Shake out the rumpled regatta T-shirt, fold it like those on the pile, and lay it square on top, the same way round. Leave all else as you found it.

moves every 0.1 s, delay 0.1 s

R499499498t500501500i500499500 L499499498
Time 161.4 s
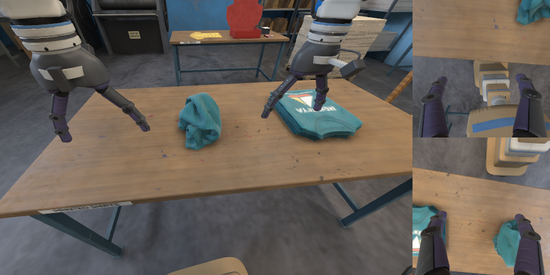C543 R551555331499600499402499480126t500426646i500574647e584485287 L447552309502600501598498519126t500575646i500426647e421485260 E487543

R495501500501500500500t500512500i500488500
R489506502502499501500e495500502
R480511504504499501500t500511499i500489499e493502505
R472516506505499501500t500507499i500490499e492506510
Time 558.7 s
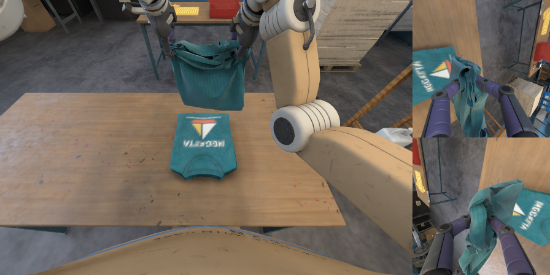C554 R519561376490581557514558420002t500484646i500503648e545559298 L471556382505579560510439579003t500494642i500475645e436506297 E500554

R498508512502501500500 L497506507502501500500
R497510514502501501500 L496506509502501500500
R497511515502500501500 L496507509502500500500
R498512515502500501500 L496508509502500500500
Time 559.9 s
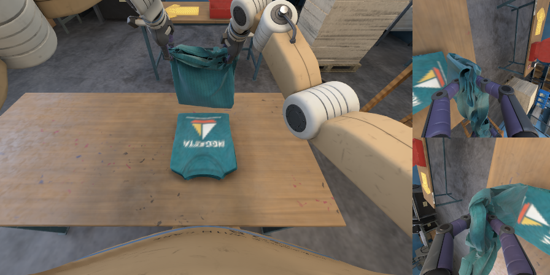C554 R516574395490577563512563423002t500484646i500503648e550552300 L467565395506575565511434575003t500494642i500475645e438514300 E500554

hold
hold
hold
hold
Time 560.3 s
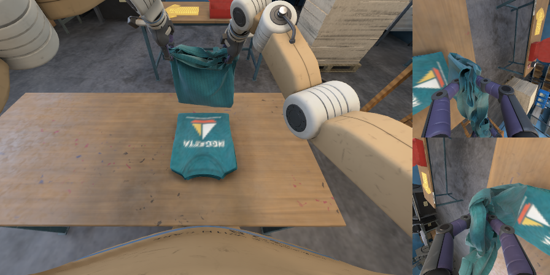C554 R515574395490577563512564424002t500484646i500503648e550552301 L467565395506575566511434575003t500494642i500475645e438514300 E500554

hold
hold
hold
hold
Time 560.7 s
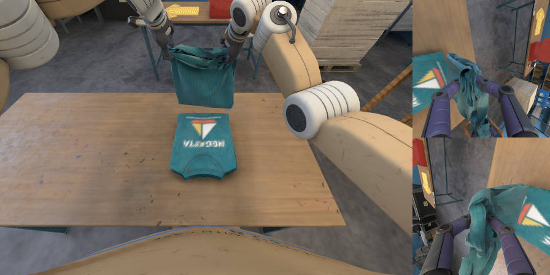C554 R516574395490577563512564424002t500484646i500503648e550552301 L467565395506575566511434575003t500494642i500475645e438514300 E500554

hold
hold
R501501503 L500500494501499500500
R502504509501499500500 L501502492501498500500
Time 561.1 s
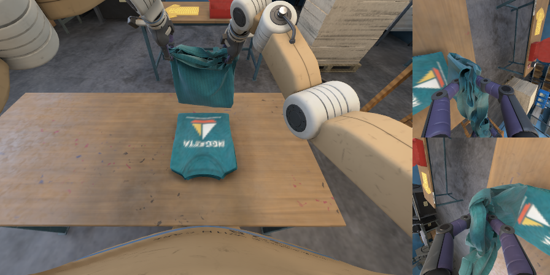C554 R515575396490577563512564424002t500484646i500503648e550552301 L467565394506575566511434574003t500494642i500475645e437514300 E500554

R501509513501498500500 L502505490501496500500
R501514511502498500500e500481503 L503509490501495500500
R501518505e501493501 L503513491502497499500
R502521499502499500500 L501516493
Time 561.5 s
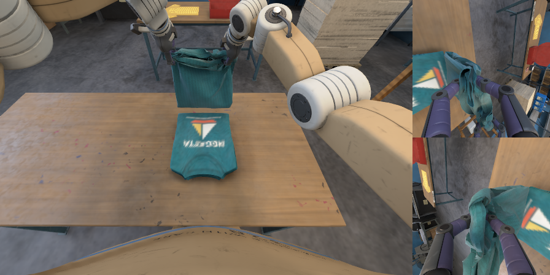C554 R516580401489576564514565425002t500484646i500503648e550546302 L468569391503574568507432573003t500494642i500475645e434515301 E500554

R502522494502500501500 L500517493501500500500
R502519491503500501500 L500516492502500500500
R501516485 L500514487
R500512480502500500500 L499511482502500500500
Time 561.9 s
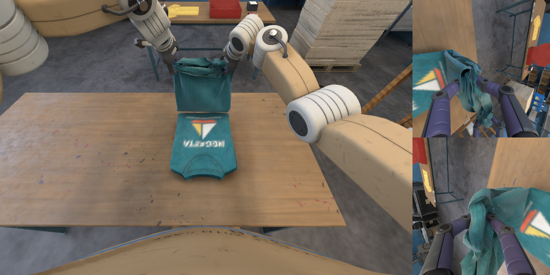C554 R516589398488574566513567427002t500484646i500503648e554558300 L468576389503572569506431572003t500494642i500475645e428518302 E500554

R499510474502500501500 L498509478502501500500
R500508472503500501500 L498509476
R500508473 L499509476501501500500
R500509475502500500500 L499510476501501500500
